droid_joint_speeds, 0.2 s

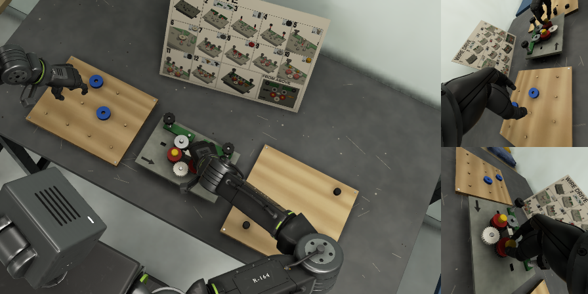R joints 81 47 -108 118 45 -41 46, 459 -77 86, 1 2 -100, 70 71 2, 6, tips 14 26 104, 14 52 105, 6 38 53, -8 36 47, -18 35 43. L joints 76 81 -90 118 87 -42 -9, 449 277 147, 0 0 -100, -71 70 0, 28, tips 12 -12 104, 12 -67 105, 5 -37 62, -8 -34 55, -18 -33 50. Torso joints 809. Base. Camera 34 -251 1396, 35 10 -93, 46 -89 8

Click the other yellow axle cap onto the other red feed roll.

[-0.06, -0.02, 0.00, -0.03, -0.07, 0.02, 0.02, 1.00, 0.000, 0.000, 0.000, 0.000, 0.000, 0.000, 0.000, 0.000, 0.000, 0.000, 0.000, 0.000, 0.000, 0.000, 0.000, 0.00, 0.00, 0.00, 0.00, 0.00, 0.00, 0.00, 0.65, 0.000, 0.000, 0.000, 0.000, 0.000, 0.000, 0.000, 0.000, 0.000, 0.000, 0.000, 0.000, 0.000, 0.000, 0.000, 0.000, 0.000, 0.000, 0.00]
